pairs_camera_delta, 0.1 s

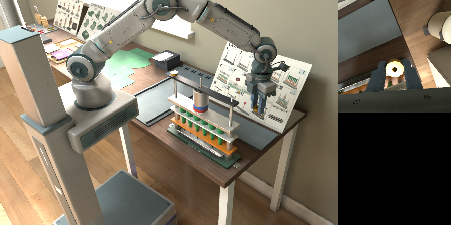R 320 -17 1074, 7 81 58, 40 51 -76, 29. Base. Camera 832, -7 -81 -58

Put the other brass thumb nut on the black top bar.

position x=-20 y=-33 z=-35 rotation rx=-0.9 ry=-10.2 rz=-7.2 grip=-28 | base forward=+0 left=+0 turn_left=+0.0
